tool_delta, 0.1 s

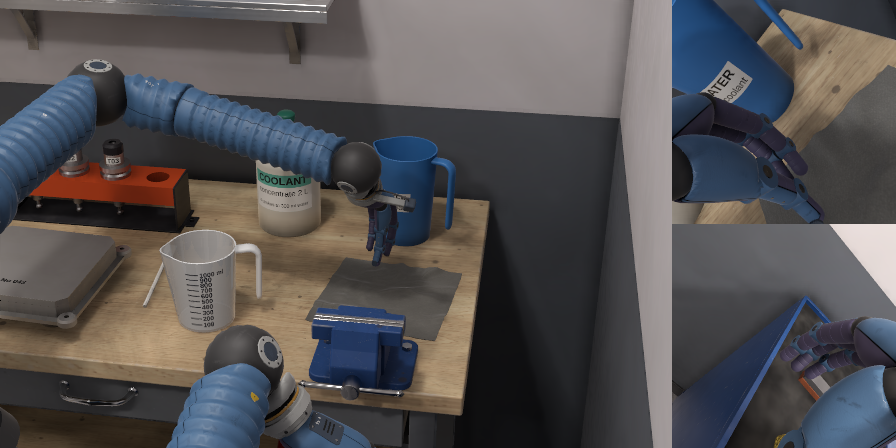R -9 926 1001, 0 100 0, 98 0 -18, 116, tips 15 -27 139, 23 111 142, 6 111 142, -11 111 137. L 69 1028 1793, -1 100 -2, -33 -3 -94, 24, tips 15 -22 145, 23 -61 142, 6 -61 142, -10 -62 138. Camera 1993, -1 47 88, 100 1 0

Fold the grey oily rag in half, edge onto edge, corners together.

R500500500500500500500 L527461497497500498501t500500500m500500500
